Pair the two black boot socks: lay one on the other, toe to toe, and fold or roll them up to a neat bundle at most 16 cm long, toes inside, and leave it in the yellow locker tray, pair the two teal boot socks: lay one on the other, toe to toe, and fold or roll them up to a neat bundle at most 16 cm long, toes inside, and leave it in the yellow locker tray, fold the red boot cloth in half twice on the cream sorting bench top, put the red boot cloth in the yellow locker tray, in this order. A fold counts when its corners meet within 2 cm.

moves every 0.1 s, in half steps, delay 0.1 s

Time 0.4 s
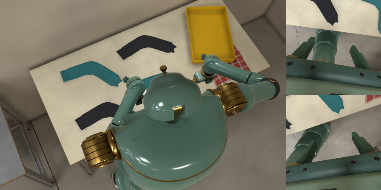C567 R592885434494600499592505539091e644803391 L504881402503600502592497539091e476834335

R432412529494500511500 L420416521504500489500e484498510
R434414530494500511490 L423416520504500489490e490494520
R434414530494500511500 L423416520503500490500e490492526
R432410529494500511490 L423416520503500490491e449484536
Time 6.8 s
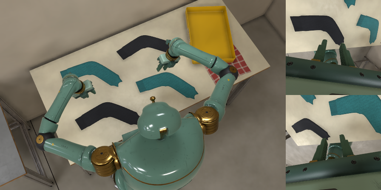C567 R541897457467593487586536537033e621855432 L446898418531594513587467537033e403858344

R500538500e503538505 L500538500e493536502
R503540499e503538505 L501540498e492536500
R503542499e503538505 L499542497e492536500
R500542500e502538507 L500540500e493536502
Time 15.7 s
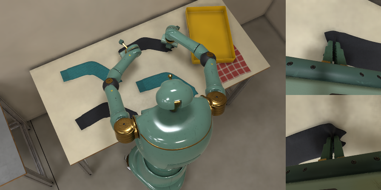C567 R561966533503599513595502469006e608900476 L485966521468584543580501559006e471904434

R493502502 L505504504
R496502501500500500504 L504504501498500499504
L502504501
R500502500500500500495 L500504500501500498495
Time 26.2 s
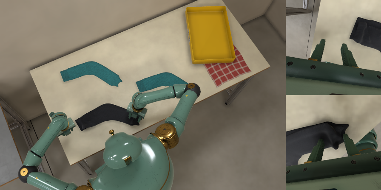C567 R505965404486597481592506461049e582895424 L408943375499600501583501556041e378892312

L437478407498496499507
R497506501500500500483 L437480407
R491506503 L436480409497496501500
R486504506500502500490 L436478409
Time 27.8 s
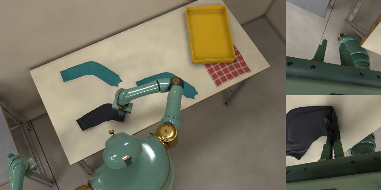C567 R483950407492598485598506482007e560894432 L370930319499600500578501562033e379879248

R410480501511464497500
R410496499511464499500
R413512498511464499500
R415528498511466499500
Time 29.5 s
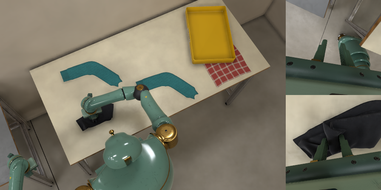C567 R443964408498600500593502537030e513902424 L370930319499600500578501562033e379879248

R473436485500492500507e470468495
R460440475500486500500
R448454467500480500516
R437464459500476500500
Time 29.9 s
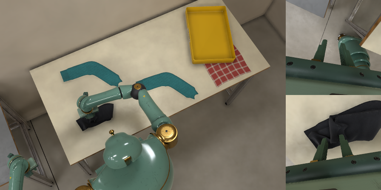C567 R438953405498600500591502542030e507897423 L370930319499600500578501562033e379879248

R448476465500480500500
R472488481502488501500
hold
R502498501500500500500
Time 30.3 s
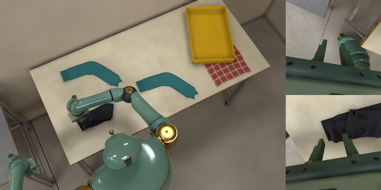C567 R428948398498600500584501554046e497893417 L370930319499600500578501562033e379879248

hold
hold
hold
hold
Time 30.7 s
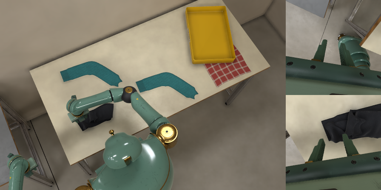C567 R428947399498600500584501554046e497893417 L370930319499600500578501562033e379879248

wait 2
R497536495503500499500
R495572490504500495505
R495584488504500495500
R497570491503500497496
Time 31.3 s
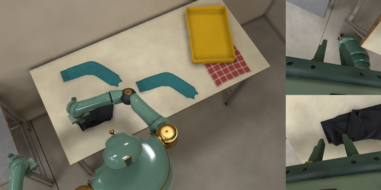C567 R427955398500600501584499554052e495897415 L370930319499600500578501562033e379879248

R500552494
R501534498
R500516500500500500500
R502506501501500498487
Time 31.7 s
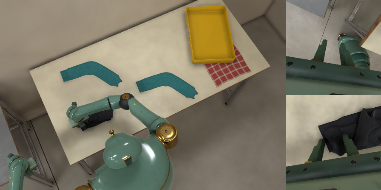C567 R427966397502600502584497554047e494903411 L370930319499600500578501562033e379879248

R507506504
R513506506500500500490
R518506510500500500490
R518506510500500500490
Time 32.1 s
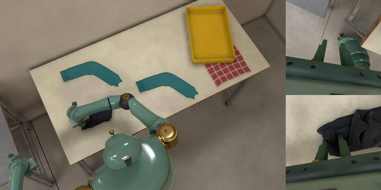C567 R428966397503600503584496554025e494903412 L370930319499600500578501562033e379879248

R517506512500500500490
R515506511498500499493
R512506508498500499493
hold
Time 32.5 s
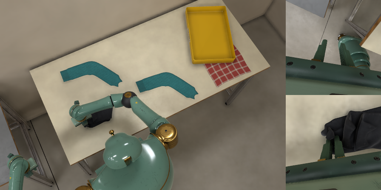C567 R431966399502600503584496554008e497903414 L370930319499600500578501562033e379879248

hold
hold
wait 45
R506502502
R518476510496502505500
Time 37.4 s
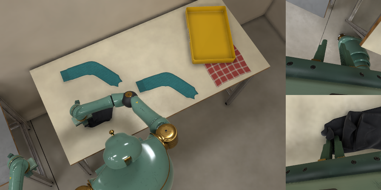C567 R431966399502600503584497554007e498903414 L370930319499600500578501562033e379879248

R532448518492504512500
R545432525488506517500e577484556
R553434525487508521500
R559446531486508523500
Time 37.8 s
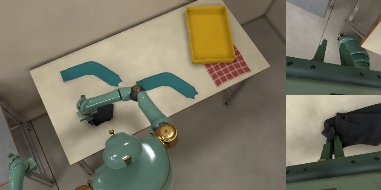C567 R438956403493600497586508551007e508901422 L370930319499600500578501562033e379879248

R564458535486508525500
R569474534483508526500
R571490535483508526500
R569510534485508527500
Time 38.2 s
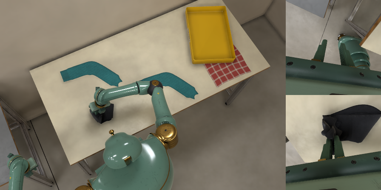C567 R452949410473596488585529544007e532902431 L370930319499600500578501562033e379879248

R565528533487508527500
R558546529488506524500
R549552526490504520507
R529536515494504511500
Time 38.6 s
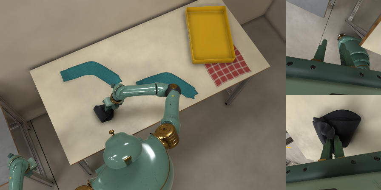C567 R464956417456588481580548536007e557908429 L370930319499600500578501562033e379879248

R511514506499502504500
hold
R500500500500500500514
hold
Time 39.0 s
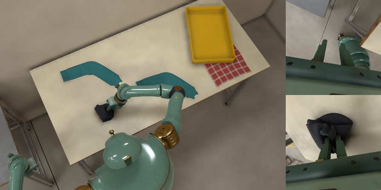C567 R467959418453586481578551535027e564910426 L370930319499600500578501562033e379879248

R503494499
R508466500501502496500
R513440504502502492521
R506442502505504485500
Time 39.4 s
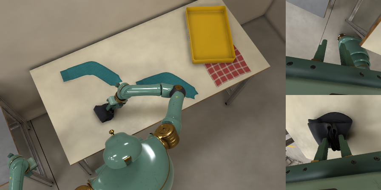C567 R468955419454587481580550534042e564908427 L370930319499600500578501562033e379879248

R493460496509508478520
R482474492512510470500
R480482491512510468520
R478484491513510466500
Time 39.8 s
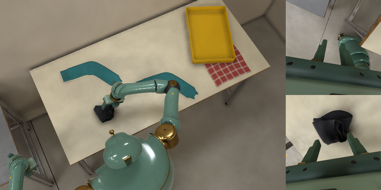C567 R466947418469594489589533532083e555902431 L370930319499600500578501562033e379879248

R478482491511510466521
R476482490511510466500
R480484491510510469500
R487490494506506481500
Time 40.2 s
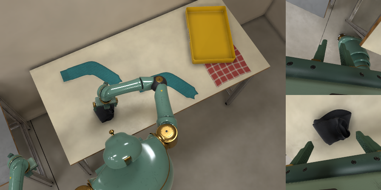C567 R461943416492600499596508527110e536893434 L370930319499600500578501562033e379879248

hold
hold
hold
R503534503500488500500e504532495
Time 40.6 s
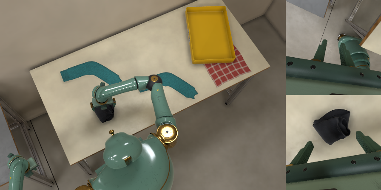C567 R460943415498600500597502525110e529889433 L370930320499600500578501562033e379879248

R505566506500478500500e507556490
R505572506500480500500e508556488
R503560503500488500500
R502550501502494501500
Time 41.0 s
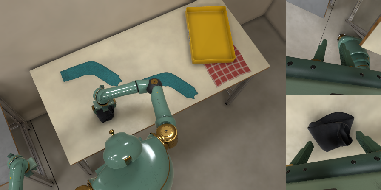C567 R461955417498600500593501537110e531898432 L370930320499600500578501562033e379879248

R502546501
R500544500
R501542498
R501526498
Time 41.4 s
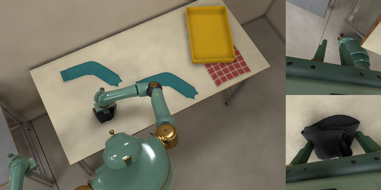C567 R461965417498600500592501538110e531904430 L370930319499600500578501562033e379879248

hold
R504512499499500497490
R504512499499500496490
R506510502501500496490
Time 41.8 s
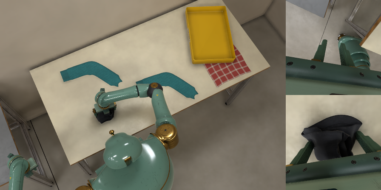C567 R460965416496600499592504538101e532906429 L370930319499600500578501562033e379879248

R506510502502500494490
R506510502502500494490
R506510502502500494494
hold
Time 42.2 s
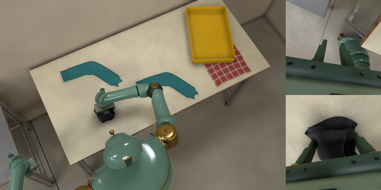C567 R460965416496600500592504538091e532906429 L370930319499600500578501562033e379879248

hold
hold
hold
R506512500502500494490
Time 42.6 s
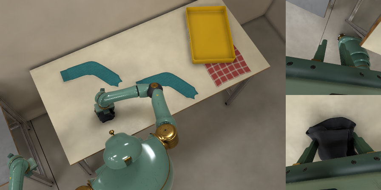C567 R460965416496600500592504538086e532906429 L370930319499600500578501562033e379879248

R506512500502500494490
R506510502500500494490
R506512502499500496490
R506512502501500496494
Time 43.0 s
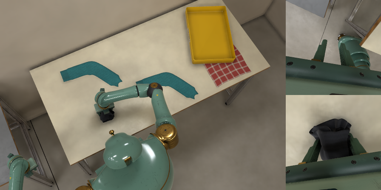C567 R460965416496600500592504539067e532906429 L370930319499600500578501562033e379879248

hold
hold
hold
R508512500500500494490
